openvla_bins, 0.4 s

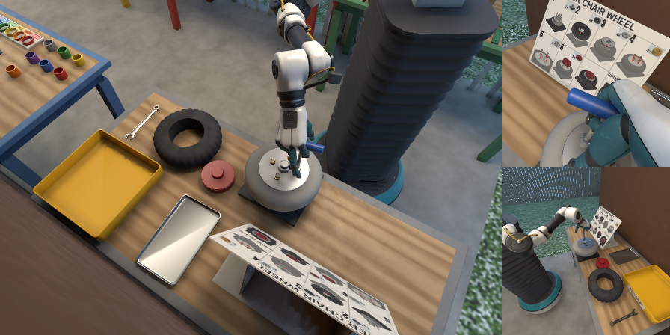R 143 -33 801, 37 55 74, -28 83 -48, 67, tips 15 -12 123, 21 34 76, 4 106 125, -11 39 58, -22 39 54. Base. Camera 887, -1 -51 -86

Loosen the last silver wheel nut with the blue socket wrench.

128 122 116 128 134 137 178 128 128 128 128 128 128 128 128 128 128 128 128 128 128 128 128 128 128
